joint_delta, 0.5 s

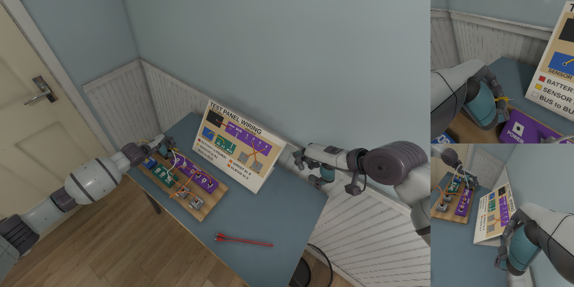R joints 124 82 -110 116 96 -49 -9, 601 -379 341, 1 0 -100, 77 64 0, 10, tips 24 36 133, 26 80 135, 9 54 93. L joints 45 39 -43 88 32 -35 69, 801 174 42, 22 -58 -78, -95 -30 -5, 0, tips 25 -42 133, 28 -68 136, 9 -55 83. Torso joints 523. Base. Camera 233 -125 910, 60 9 -80, 18 -98 3

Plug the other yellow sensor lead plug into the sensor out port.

R500500501500500500501501t500500500i500500500m500500501 L499498500496498504499500t500496499i500504498m500500501 B500500500
